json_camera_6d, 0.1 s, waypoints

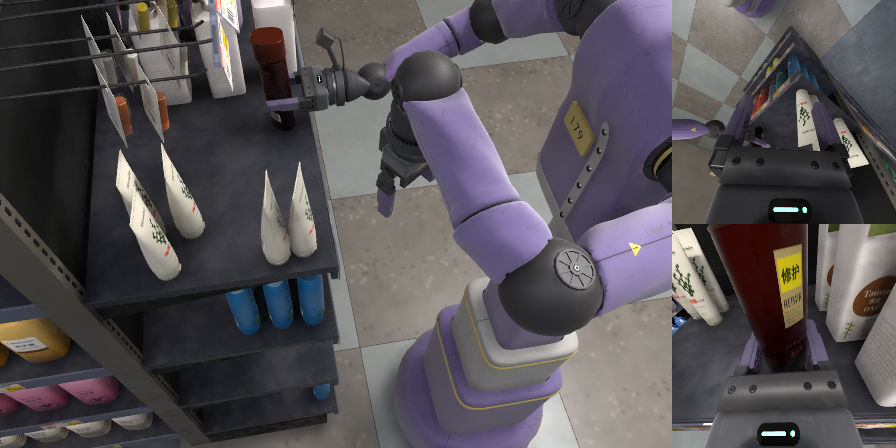R -109 -223 991, -99 14 -8, -16 -84 51, 45. L 89 -43 716, 0 52 85, -73 58 -35, 68. Camera 1863, 0 -52 -85
{"right": {"position": [-0.109, -0.223, 0.991], "rotation": [-0.002, -0.522, -0.853, -0.165, -0.841, 0.515], "gripper": 0.045}, "left": {"position": [0.089, -0.043, 0.716], "rotation": [0.682, 0.624, -0.381, -0.731, 0.584, -0.352], "gripper": 0.068}}

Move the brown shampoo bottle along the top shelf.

{"right": {"position": [-0.109, -0.222, 0.993], "rotation": [-0.005, -0.525, -0.851, -0.165, -0.839, 0.519], "gripper": 0.068}, "left": {"position": [0.089, -0.043, 0.716], "rotation": [0.685, 0.621, -0.381, -0.729, 0.588, -0.351], "gripper": 0.068}}
